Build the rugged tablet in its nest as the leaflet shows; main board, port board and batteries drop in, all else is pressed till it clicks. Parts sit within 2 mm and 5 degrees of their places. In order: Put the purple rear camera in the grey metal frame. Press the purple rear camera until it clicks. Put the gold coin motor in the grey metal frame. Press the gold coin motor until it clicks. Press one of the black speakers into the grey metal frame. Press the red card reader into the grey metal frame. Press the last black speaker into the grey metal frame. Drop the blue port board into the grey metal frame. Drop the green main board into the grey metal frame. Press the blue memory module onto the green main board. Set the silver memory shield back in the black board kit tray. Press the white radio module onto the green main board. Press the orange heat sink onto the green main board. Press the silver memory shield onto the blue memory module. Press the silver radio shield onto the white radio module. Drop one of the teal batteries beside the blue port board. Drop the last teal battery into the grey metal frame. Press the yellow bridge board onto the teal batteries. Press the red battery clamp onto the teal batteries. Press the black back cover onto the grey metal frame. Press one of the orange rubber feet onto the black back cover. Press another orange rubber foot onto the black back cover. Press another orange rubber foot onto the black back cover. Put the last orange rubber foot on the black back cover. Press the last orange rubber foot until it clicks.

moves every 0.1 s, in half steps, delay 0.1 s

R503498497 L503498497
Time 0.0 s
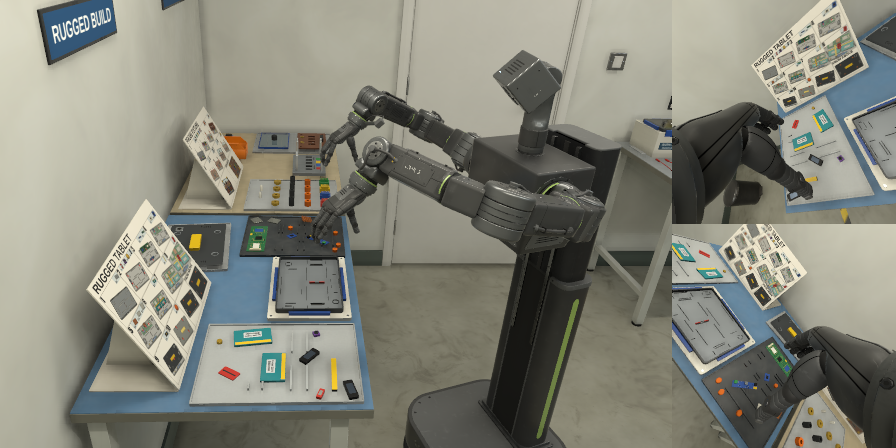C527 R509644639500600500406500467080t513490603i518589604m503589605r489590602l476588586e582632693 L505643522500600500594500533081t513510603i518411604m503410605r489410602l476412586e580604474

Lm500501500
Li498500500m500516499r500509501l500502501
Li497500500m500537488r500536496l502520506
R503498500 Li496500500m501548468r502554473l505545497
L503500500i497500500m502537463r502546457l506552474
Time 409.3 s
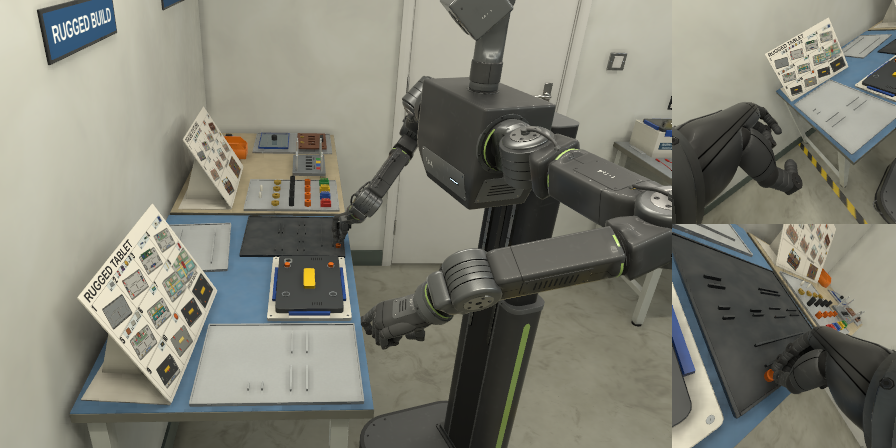C527 R510707633492600502444494583000t513534603i520542605m505543604r492534551l482533546e568621660 L527641428504595531599500488026t513487590i513434592m506464562r492466555l482468550e619583420

R496464427500456500500t500500502i500499501m500499502r500500505l500500504
R495478413500446500500m500499502
R494490406500440500500t500501501e476510497
R494496403500438500500t500503499i499497499m500498499e474516493
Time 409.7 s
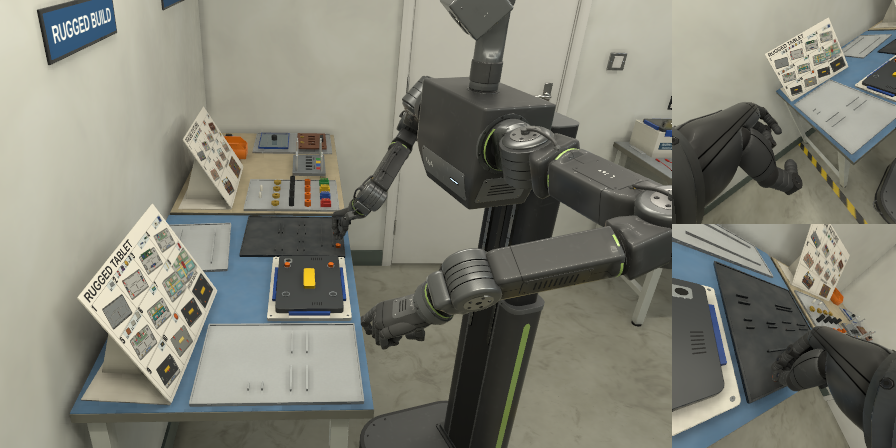C527 R510701622492600501427494568000t513534605i520543606m505542606r492534555l482533549e565620660 L527641428504595531599500488026t513487590i513434592m506464562r492466555l482468550e619583420

R493498399497438500500t500507498i499496499m500497498r500500499l500500499
R493498399497438500500t501509497i499495498m500496497r500500497l500500498
R493498399497438500500t501510496i499495498m500495497l501500498
R493498399498438501500t501508497i499497498m500497498l501500498
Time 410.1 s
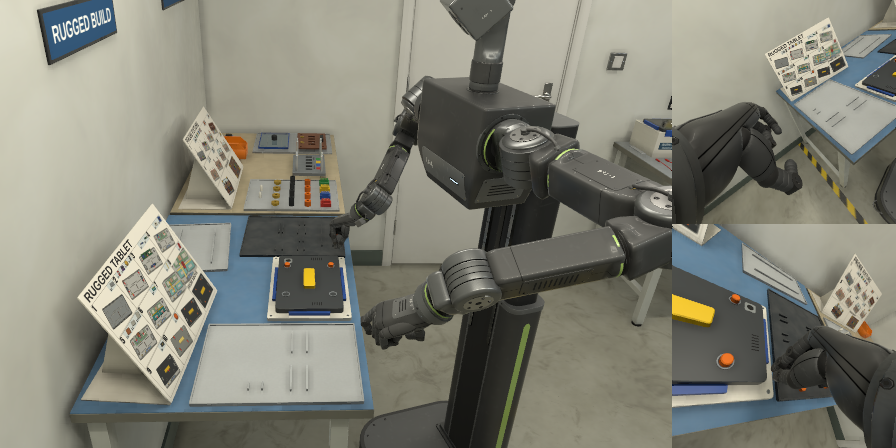C527 R508701607493600498409494541000t513535604i520540605m505541605r492534554l482533548e562624659 L527641428504595531599500488026t513487590i513434592m506464562r492466555l482468550e619583420

R493500399498438501500r500500498l501500498
R494500400498438501500t501509497i499497499m499496499r500500498
R496500399497438500500t501510497r500500498l500500498
R497500400499438498500m499496498r500500498l500500498e462526480
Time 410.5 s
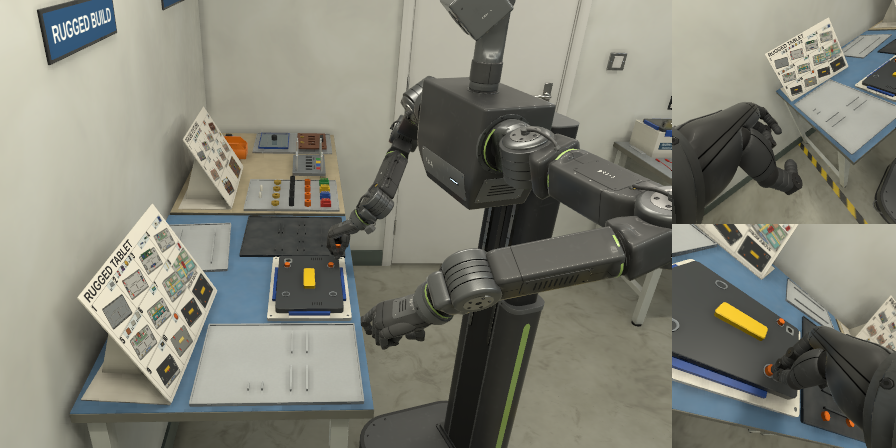C527 R507701591493600496401494510000t512535604i520540605m505541605r492534551l483533546e559629656 L527641428504595531599500488026t513487590i513434592m506464562r492466555l482468550e619583420

R497502400499436498500t501507497i499498499m500497498r500500498e456524479
R496504402497436500500t501505498i499498499m500498498r500501499l500501499e452526475
R494506403497436500500t501506498l500501500e451528470
R492506407497440500500t501510497i499497499m500497498e453528469
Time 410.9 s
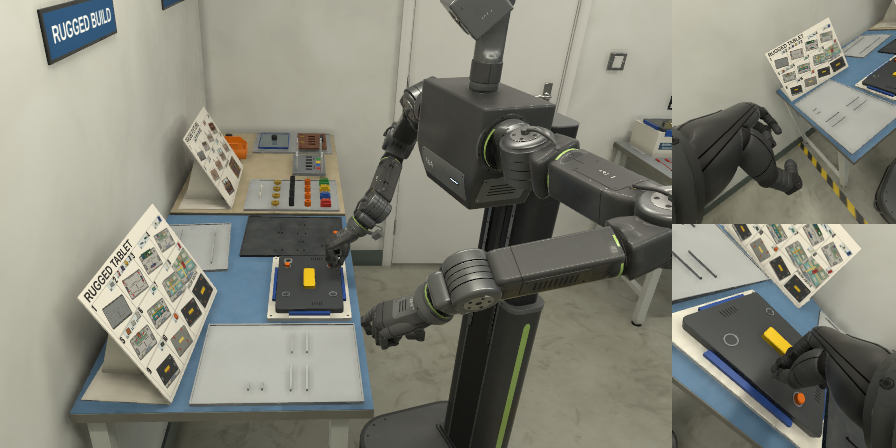C527 R507701576496600494403494477000t512535604i520540605m505541605r492534549l482533545e552633652 L527641428504595531599500488026t513487590i513434592m506464562r492466555l482468550e619583420

R494508416498446501500m500496498r499501499l500501500e453526469
R494510431498456501500t501509497m500497499l500501499
R496516449497468500500t501507498i499498499
R499516467499480498500t501506498m499498499r500500501l500499501
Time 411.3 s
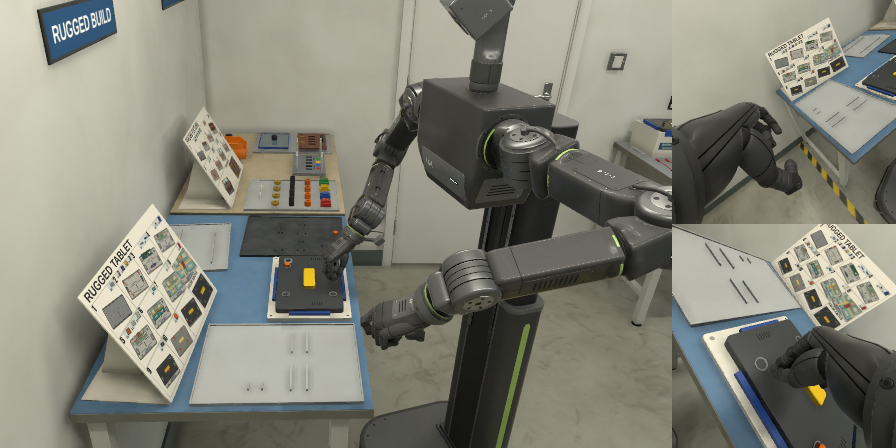C527 R506703563497600493413494452000t513536604i520541605m506541605r491535549l482535544e546637647 L527641428504595531599500488026t513487590i513434592m506464562r492466555l482468550e619583420

R500514482t500505498i499498499r500500502
Rr500499503l501499502
Rt501507498
R501502502t501509497i499498499m500497498r500500501
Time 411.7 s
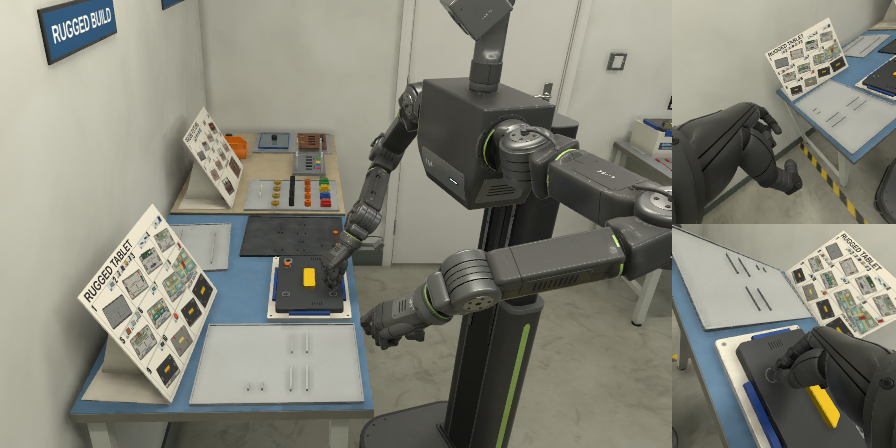C527 R506705560498600493416495446000t512535605i519540605m505541605r491535551l482534546e545638645 L527641428504595531599500488026t513487590i513434592m506464562r492466555l482468550e619583420

Rr500500499
Rt501507498m500497499l500500499
Rt501508497i500498499r500500499
Rt501507497
Rt501506498i500499500m500498499
Rt501507497l500500501
Rt501509497i499498499m500497498l500501500
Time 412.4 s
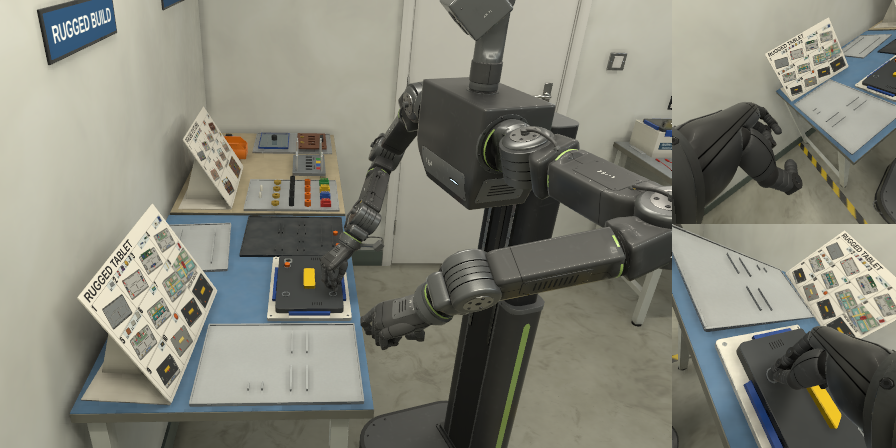C527 R506705560498600493416495446000t512535604i520541605m505541605r491535550l482534545e545638645 L527641428504595531599500488026t513487590i513434592m506464562r492466555l482468550e619583420

Rt501509497
Rt501510497i499496498m500496498r500501498l500501499
R501496502t501510496i499495498l500500498
R501490502l500500498
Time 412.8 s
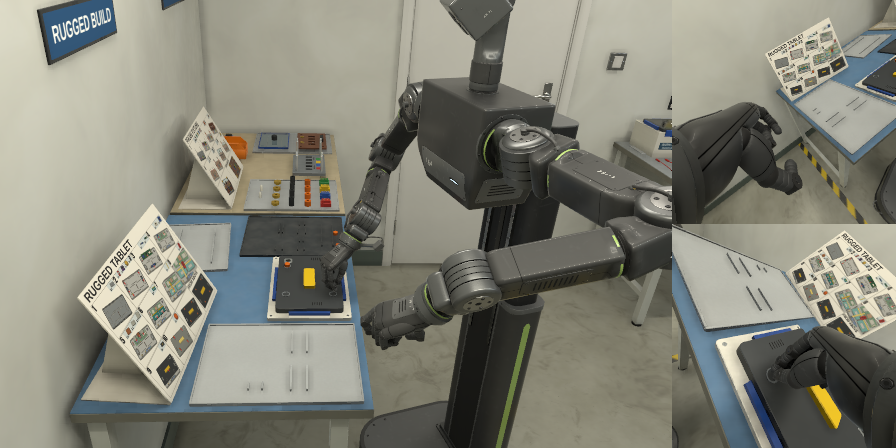C527 R506705560498600493416495446000t513537604i520541605m506541605r491535549l482535545e545638645 L527641428504595531599500488026t513487590i513434592m506464562r492466555l482468550e619583420

R501480502t501509497i498496499r500501498
R500468503i498495498
R496454508499498498500i498495498
R488438523496496495500t500506498i499496498m499497498r500500501
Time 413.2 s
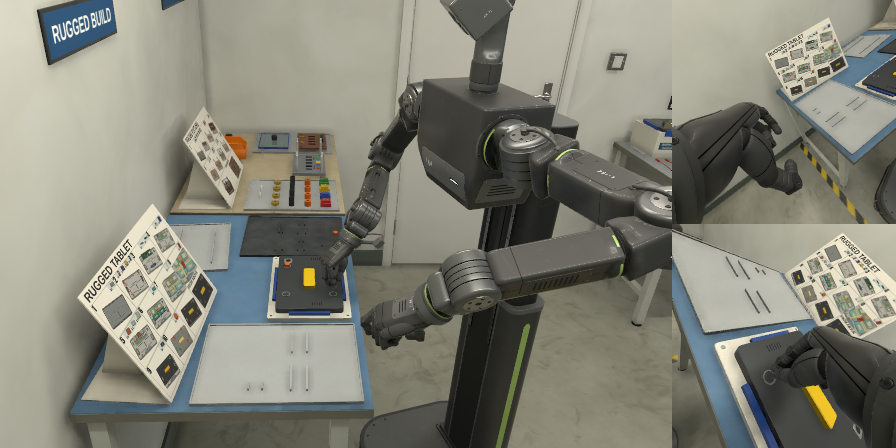C527 R506701560498600493416495446000t513537604i520541605m506541605r492536547l481534543e544637647 L527641428504595531599500488026t513487590i513434592m506464562r492466555l482468550e619583420

R476436546492492491500i499497499r500499502l501500501
R459450576486488483500l501500502
R449470595483486480500t501508497i498496498m500496498l501500501
R448486594482486479500t500507497i498496498m500497498
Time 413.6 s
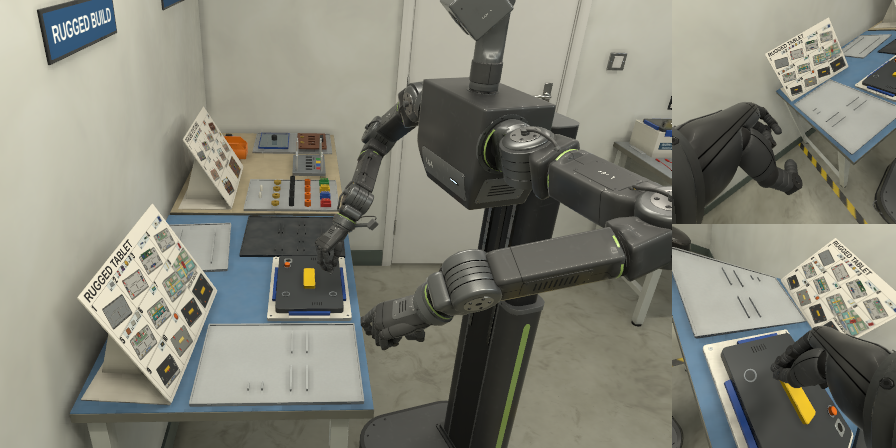C527 R501693569506599488419497442000t513537604i520542605m505541605r492535549l482534545e538623655 L527641428504595531599500488026t513487590i513434592m506464562r492466555l482468550e619583420

R455490577486490483500
R468494555490494488500t501509497i498495498m499496498r500500499
R481496537494496492500t501509496m499495498l500500499
R491498521r500501498
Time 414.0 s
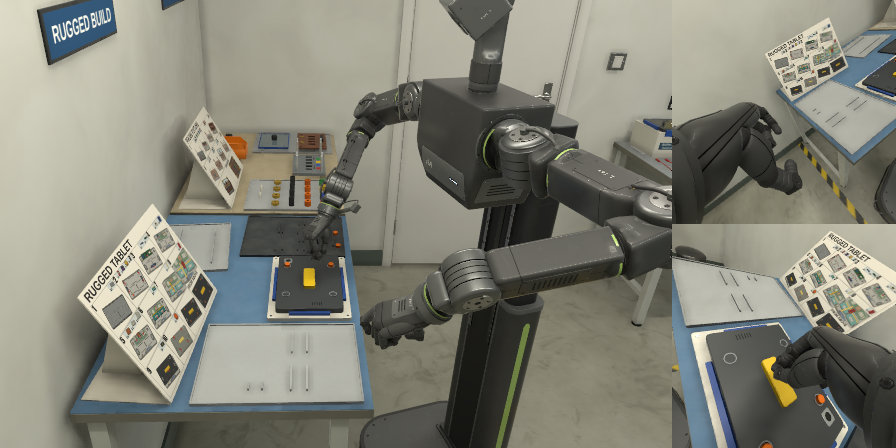C527 R495692578514597482421500438000t513537604i520542605m505541605r492535549l482534544e533611660 L527641428504595531599500488026t513487590i513434592m506464562r492466555l482468550e620583420

Ri499494498l500501499
Rt501509497
hold
hold
Rt501508497i498495498m500496498
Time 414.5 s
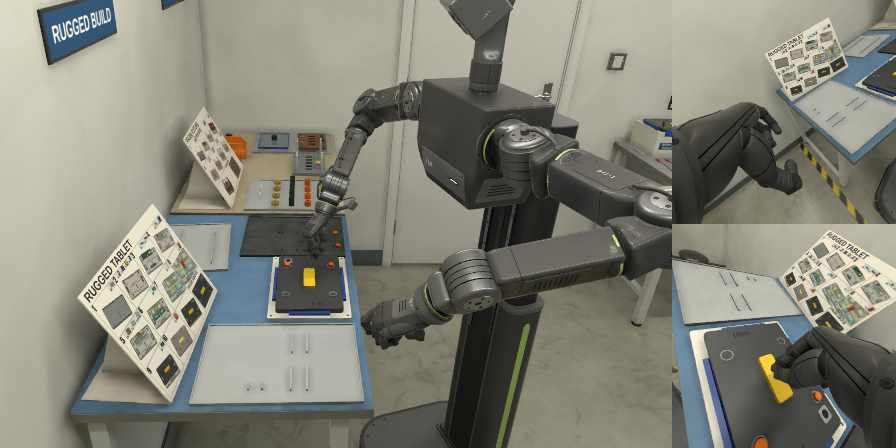C527 R495692580515597481422500438000t513537604i520542605m505541605r492536548l482535543e533609660 L527641428504595531599500488026t513487590i513434592m506464562r492466555l482468550e620583420

Rt501507497i498496498m500497498
hold
Rt501508497i499495498m500496498
R501500502t501509497i499495498
R504500507500506500500t501503498i500500499m500501499r500500501l500499501
R506502513501512502500t500491500i500509501m500510500r500499502l501497503
R511504525501524502500t500484501i500515501m500517501r500499505l501498506
R516506534503536503500t499483501i499512500m500515501r500499504l500499505
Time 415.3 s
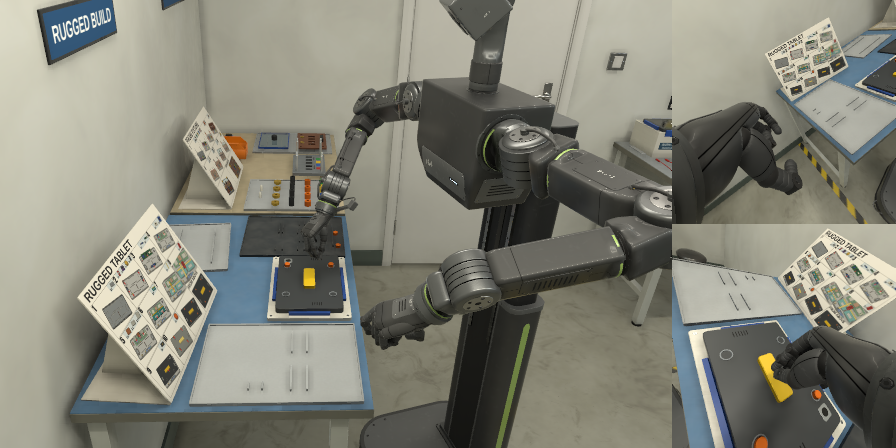C527 R495692581514597481420500440000t513535603i520546605m505546605r492535549l482533545e534609661 L527641428504595531599500488026t513487590i513434592m506464562r492466555l482468550e620583420

R520510549503550503500i499510500
R523512559504562505500t500495500r500500502
R524514566505570506500i500503500l500500501e550502513
R525514570507574505500r500500502e550506510
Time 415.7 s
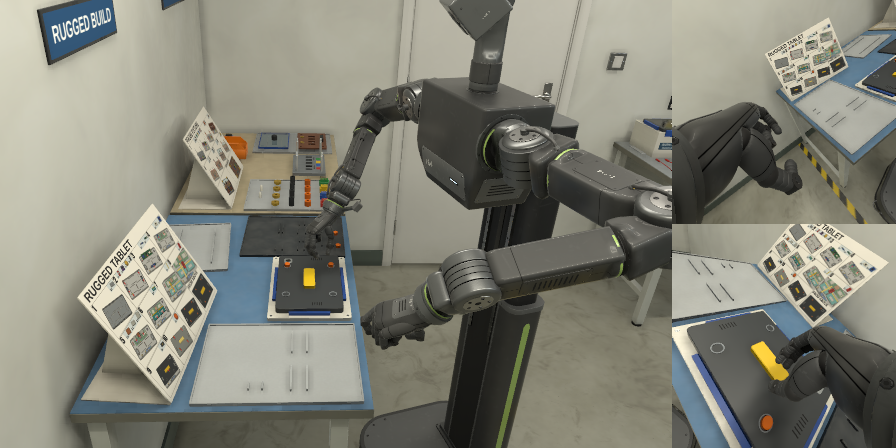C527 R498694588508598480407500463025t512520604i520558606m505558605r492535553l482533549e541609663 L527641428504595531599500488026t513487590i513434592m506464562r492466555l482468550e620583420

R525514573508576506500e550510507
R527516572508578504500e551518504
R528516573508578504500r500499501
R528514573510578502500
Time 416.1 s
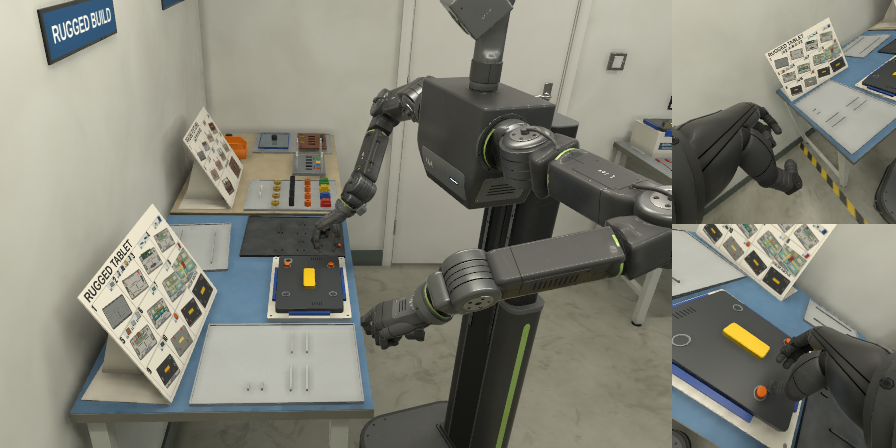C527 R501696598498598482400499502026t513520604i520559605m505558606r492535555l482533550e548611664 L527641428504595531599500488026t513487590i513434592m506464562r492466555l482468550e619583420

R529512572510576502500
R529512572510576499500
R529514572509576498500
R527516572509578498500
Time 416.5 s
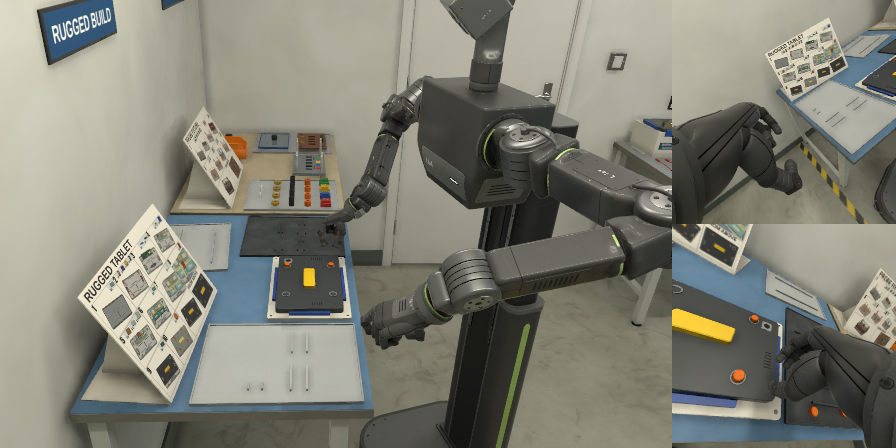C527 R504698609491599488409497540026t513520605i520559605m505558606r492534555l482533550e556615663 L527641428504595531599500488026t513487590i513434592m506464562r492466555l482468550e619583420

R527516572509578498500e545540483
R525516567507576496500e555546475
R522514563507574496500e622584437
R520514561506572495500e685626372
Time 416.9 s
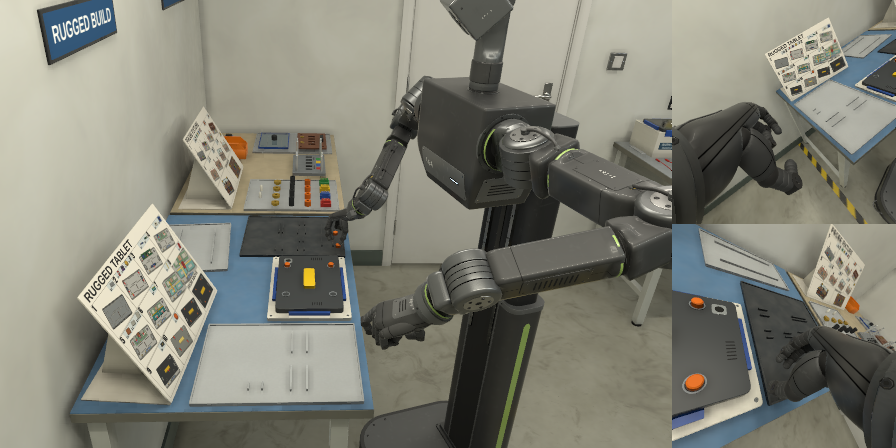C527 R508700620489599495432496573026t513520605i520559605m505558606r492534555l482533550e566621660 L527641428504595531599500488026t513487590i513434592m506464562r492466555l482468550e619583420

R524514563508570494500e701644317
R531516565506566492500e667634286
R531516555506554492500e608606299
R526516541505542493500e558580330
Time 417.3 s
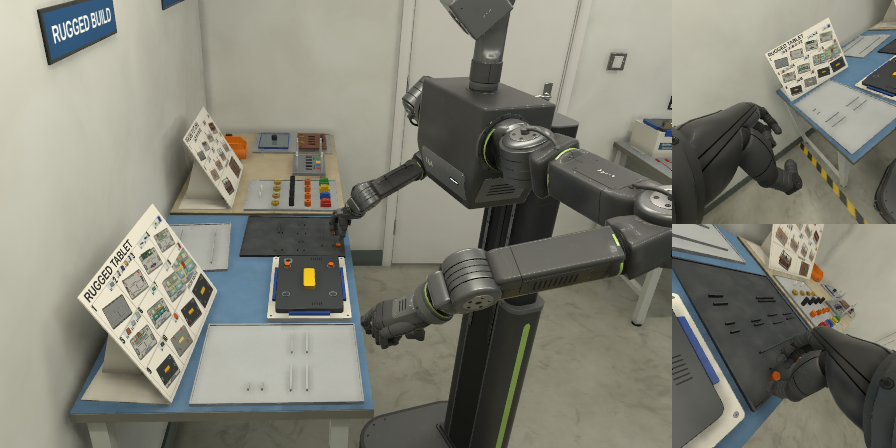C527 R510702630491600501462495592026t513520605i520559605m505558606r492534555l482533550e592642633 L527640428504595531599500488026t513487590i513434592m506464562r492466555l482468550e619583420

R516512526503530495500e526552379
Re510534421
R504506507500510500500
R503504503500504500500
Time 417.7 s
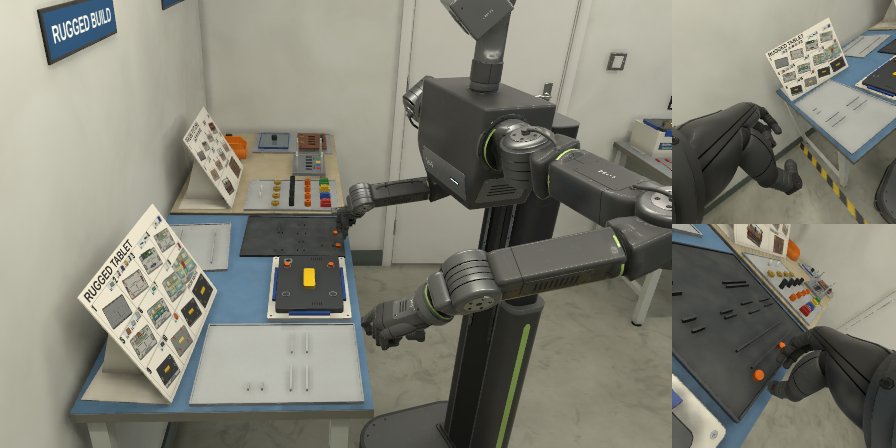C527 R513703634494600504477494597026t513520605i520559605m505558606r492534555l482533550e596648618 L527641428504595531599500488026t513487590i513434592m506464562r492466555l482468550e619583420

hold
hold
hold
hold
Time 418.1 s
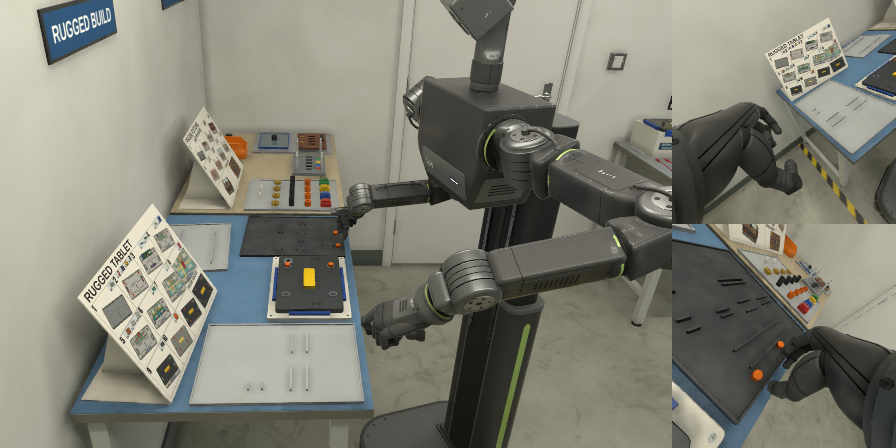C527 R513704634494600504478494597026t513520605i520559605m505558606r492534555l482533550e596649617 L527641428504595531599500488026t513487590i513434592m506464562r492466555l482468550e619583420

hold
R498500501
R497500500
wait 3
R496508501
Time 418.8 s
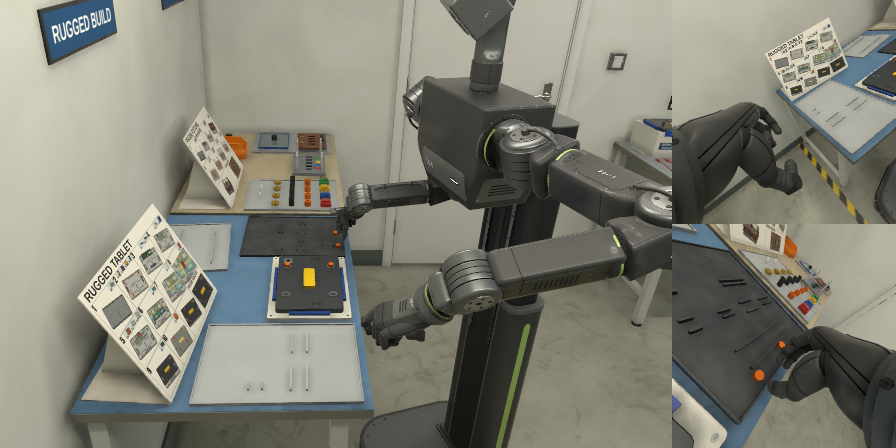C527 R513704634494600504478494597026t513520605i520559605m505558606r492534555l482533550e596649617 L527641428504595531599500488026t513487590i513434592m506464562r492466555l482468550e619583420

R490516501
R484526500
R482534500
R484534500
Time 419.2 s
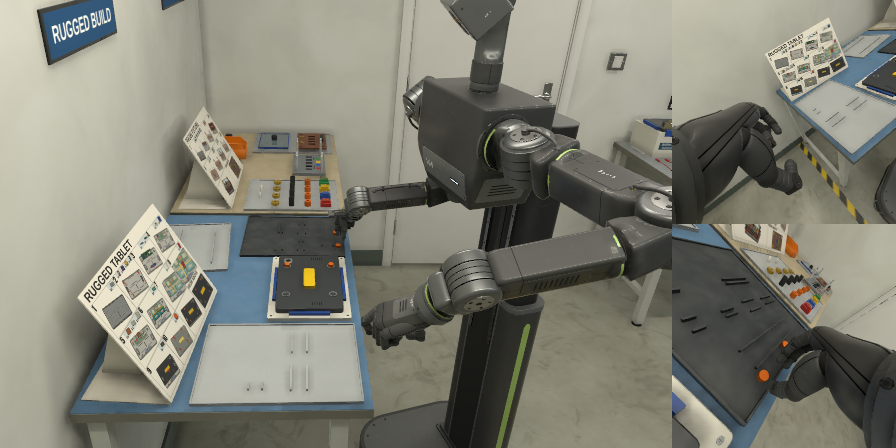C527 R511707634494600504478494597026t513520605i520559605m505558606r492534555l482533550e593650616 L527641428504595531599500488026t513487590i513434592m506464562r492466555l482468550e619583420

R490532501
R496526501
R498520501
R500512500
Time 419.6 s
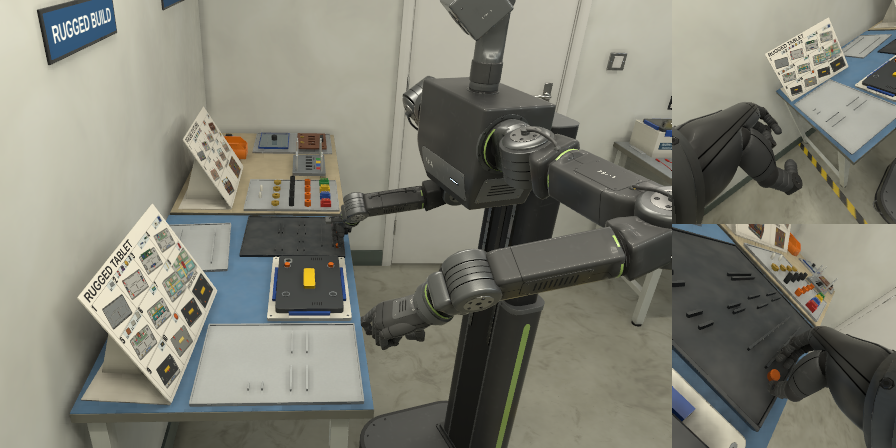C527 R509711634494600504478494597026t513520605i520559605m505558606r492534555l482533550e591652615 L527641428504595531599500488026t513487590i513434592m506464562r492466555l482468550e619583420

hold
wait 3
R502506499
R502508496t500503500i500497500m500497500
Rt500505500i500494500m500495500
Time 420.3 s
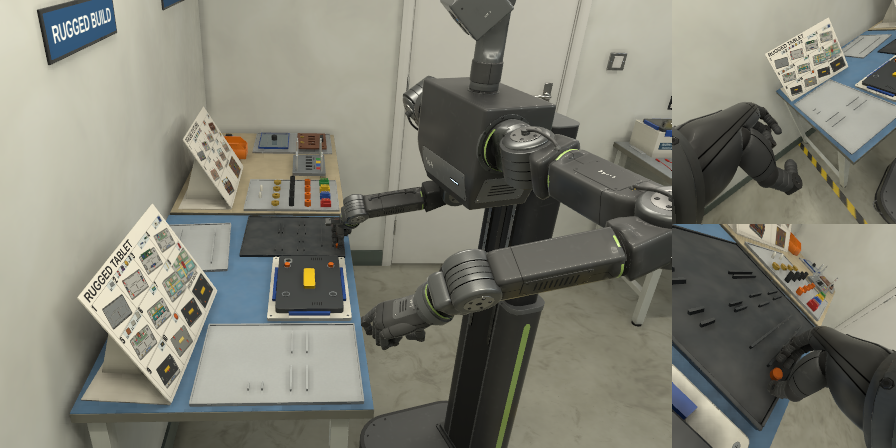C527 R509712633494600505478494597026t513520605i520559605m505558606r492534555l482533550e591652615 L527641428504595531599500488026t513487590i513434592m506464562r492466555l482468550e619583420

Rt500505500i500494500m500494500
Rt500505500i500493500m500494500
Rt500504500i500491499m500494500
Rt500504500i500490499m500494500
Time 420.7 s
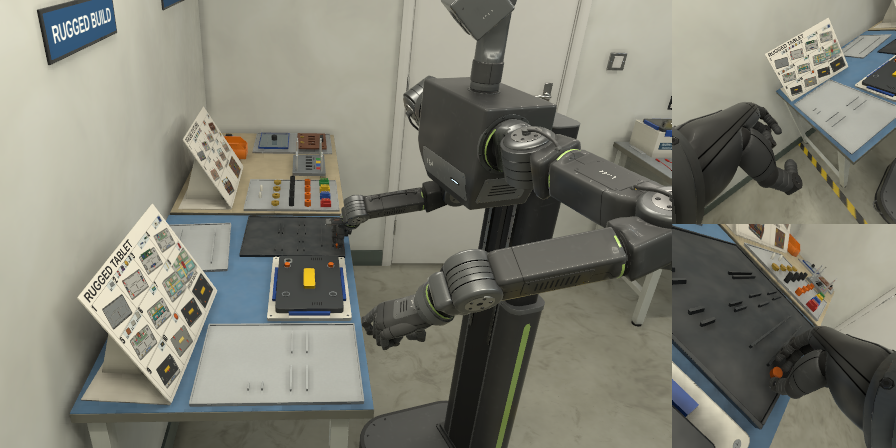C527 R510712633493600505478493597017t513526605i520559607m505552606r492534555l482533550e592652615 L527641428504595531599500488026t513487590i513434592m506464562r492466555l482468550e619583420

Rt500504500i499489499m500494500
Rt499500500i499489499m500498500
Rt500499500i499488498m500500499
Ri499486498
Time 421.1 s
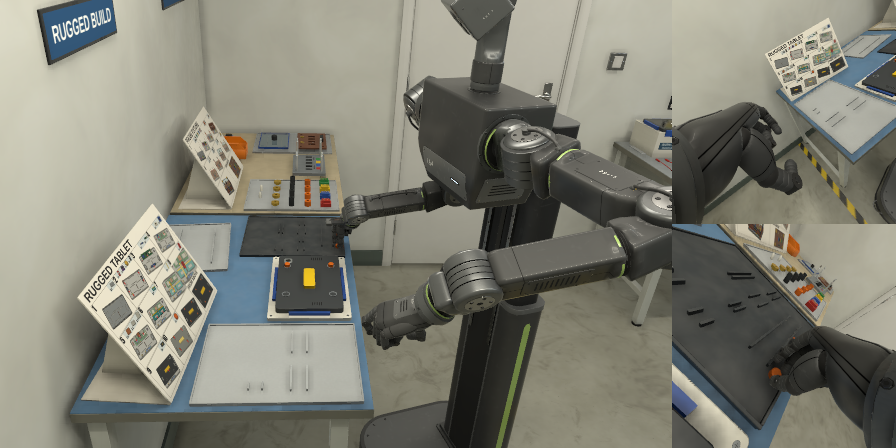C527 R510711633493600506478493597013t513527605i521557608m505548606r492534555l482533550e592652615 L527641428504595531599500488026t513487590i513434592m506464562r492466555l482468550e619583420

Ri499485498
hold
Rt500507498i497489496m500497499
Rt500510497i497489496m500495498r500500498l501500498
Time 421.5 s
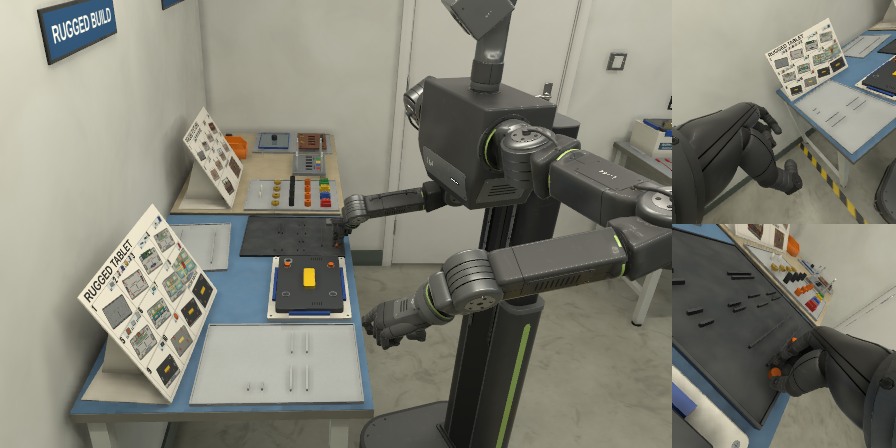C527 R510712633493600506478493597010t513526605i522551608m505548605r492534555l482533550e592652615 L527641428504595531599500488026t513487590i513434592m506464562r492466555l482468550e619583420

hold
Rt500506499r500500497
R502508499i498492497m500495498l500500498
R502506499r500500498l500500498
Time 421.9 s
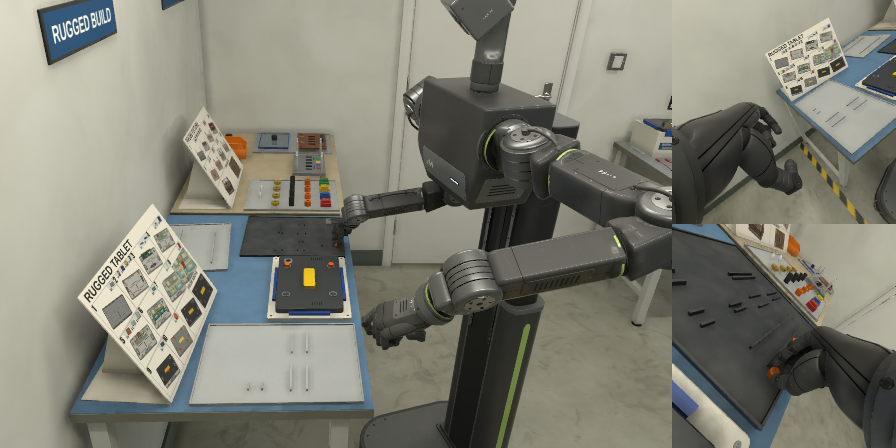C527 R509711633493600505478493597005t513531604i521550607m505547605r492534553l482533548e591652615 L527641428504595531599500488026t513487590i513434592m506464562r492466555l482468550e619583420

R500500497r500500498
R499492498l500501499
R499478498
R496462495500496500500
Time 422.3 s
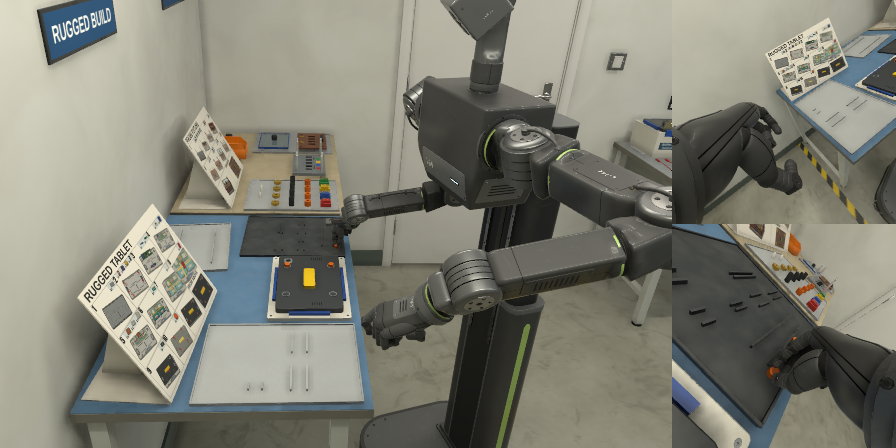C527 R509711633494600505478494597001t513532604i520546605m505544604r492534551l482534546e592652615 L527641428504595531599500488026t513487590i513434592m506464562r492466555l482468550e619583420

R490450482500488500500t501504498i499497499m500499500r500501499l500500499
R482444463500478500500t501505498i499497499l500500499e507500489
R501502502500500500500t500498501i500501501m500501502r500500505l500499504e500500500
Rt500500502i501499501m500499502
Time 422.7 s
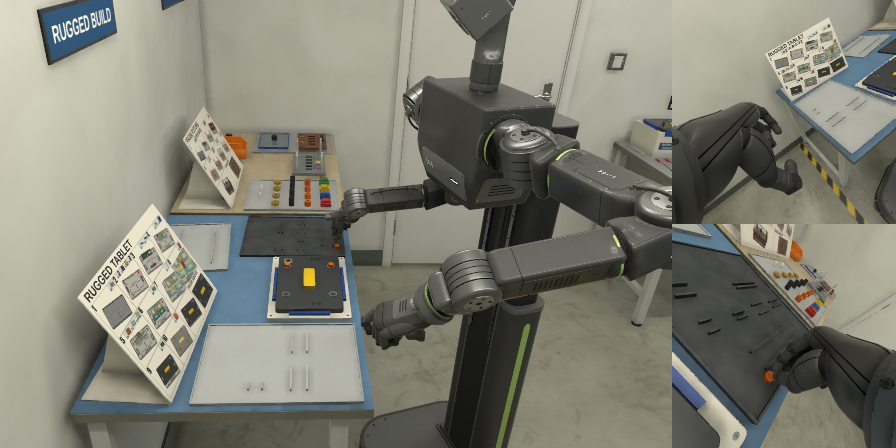C527 R508704629493600504472494596000t513535603i519543604m505543604r492535550l482534545e593651614 L527641428504595531599500488026t513487590i513434592m506464562r492466555l482468550e619583420

hold
Rt500503500i500498500
Rt500504499i499498500m500497499
Rt501509497i498495499m499495498r500500498l500500499
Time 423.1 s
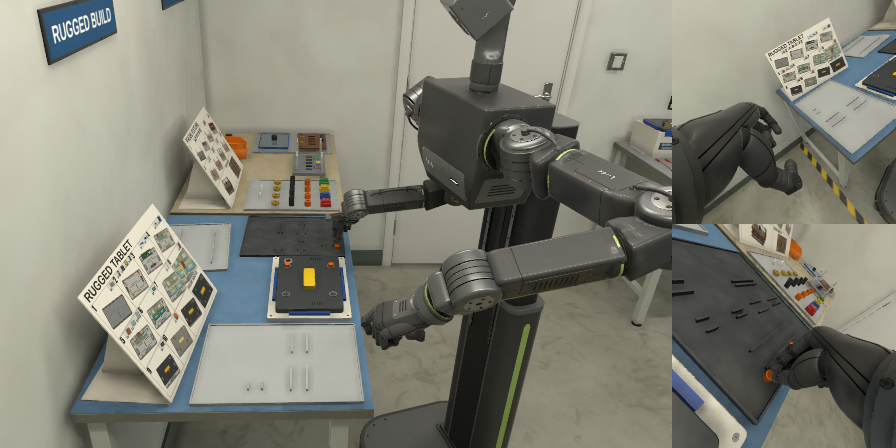C527 R509707632494600505476494597000t513534605i520543605m505543606r492534555l482533550e592651615 L527641428504595531599500488026t513487590i513434592m506464562r492466555l482468550e619583420

Rt501511496i498494498m499494497l501500498
R500500503t501510496m499495497r500500497
R500496503i499495498l501501498
R501488504l500500499
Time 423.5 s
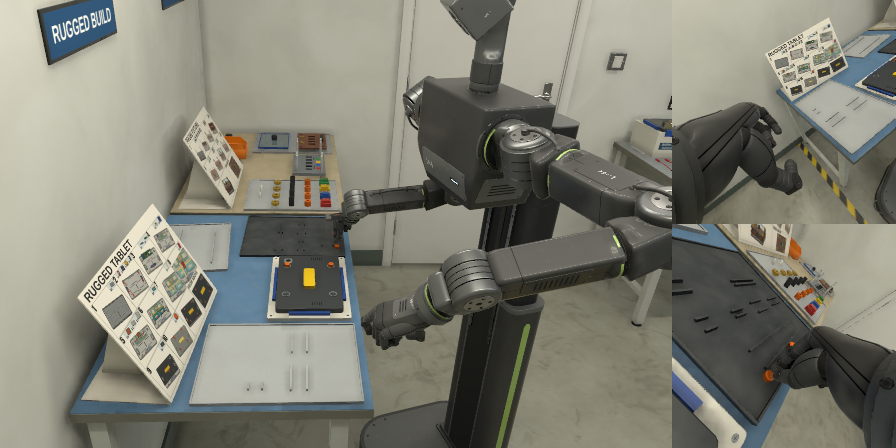C527 R509707632494600505477494597000t513536604i520542605m505541605r492534553l483533548e592651615 L527641428504595531599500488026t513487590i513434592m506464562r492466555l482468550e619583420

R508482506500502500500t501505498i500498499m500500499l500500499
R519478513500504500500t500495500i501509501m501508500r500500501l500500501
R523484515t500486501i501514501m501514501r500500502
R521490516500504500500t500484500i500515500m501515500
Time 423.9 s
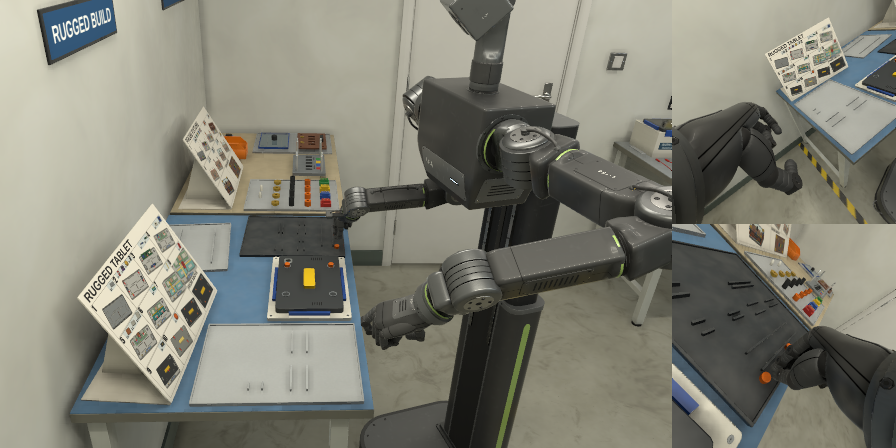C527 R510704633494600505478494597000t513535604i521545606m505544605r492534553l482533547e594650615 L527641428504595531599500488026t513487590i513434592m506464562r492466555l482468550e619583420

R515496511t500488500i499511499m500512500r500500502l500500501
Rt500494500m500506500l500500501
Rl500500501
Rl500500501
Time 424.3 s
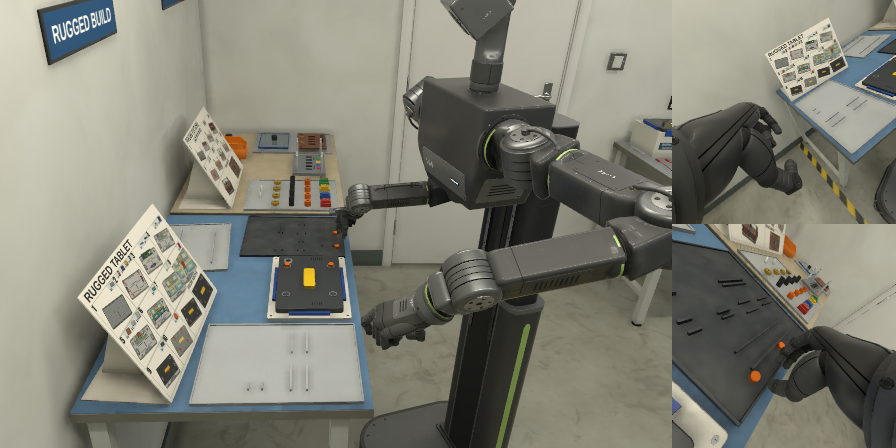C527 R513704634494600505479494598025t513521604i520558605m505558605r492534555l482533549e596649615 L527641428504595531599500488026t513487590i513434592m506464562r492466555l482468550e619583420

hold
hold
R501490502e503504485
R500480503l500499501e505508469
R498462501e507514440
